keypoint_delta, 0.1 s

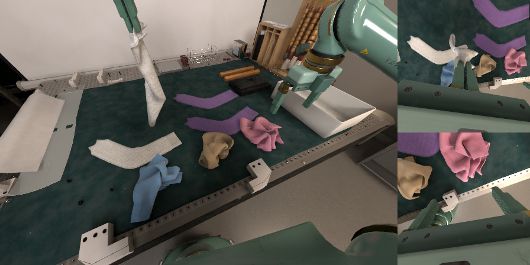R 288 264 330, 0 100 0, 97 0 23, 110. L -145 69 371, 1 97 24, 100 -3 7, 3. Base. Camera 1290, 0 76 65, 100 0 0

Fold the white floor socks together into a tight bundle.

R500500500 L517506498501499497510499502
